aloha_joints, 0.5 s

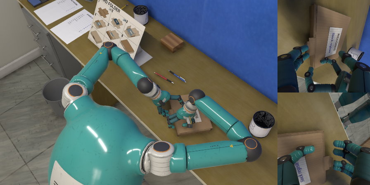R joints 97 75 -64 128 105 -79 -62, 362 -137 43, -23 22 -95, -69 65 32, 43, tips 0 -30 129, 12 30 131, -12 30 131. L joints 109 44 -71 131 -124 76 73, 416 -79 83, 36 -45 -81, 64 -51 57, 79, tips 0 49 146, 12 -48 147, -12 -47 147. Torso joints 333. Base. Camera -272 -508 1302, 43 42 -80, 62 -78 -7
[1.911, 0.760, -1.230, 2.279, -2.158, 1.320, 1.271, 0.63, 0.000, 0.049, 0.146, 0.012, -0.048, 0.147, -0.012, -0.047, 0.147, 1.699, 1.305, -1.119, 2.239, 1.831, -1.376, -1.089, 0.34, 0.000, -0.030, 0.129, 0.012, 0.030, 0.131, -0.012, 0.030, 0.131, 0.333, 0.000, 0.000, 0.000]

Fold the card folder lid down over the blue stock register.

[1.910, 0.754, -1.231, 2.263, -2.157, 1.314, 1.261, 0.63, 0.000, 0.049, 0.146, 0.012, -0.049, 0.147, -0.012, -0.047, 0.147, 1.678, 1.305, -1.124, 2.220, 1.838, -1.364, -1.117, 0.38, 0.000, -0.036, 0.131, 0.012, 0.030, 0.131, -0.012, 0.030, 0.131, 0.333, 0.000, 0.000, 0.001]
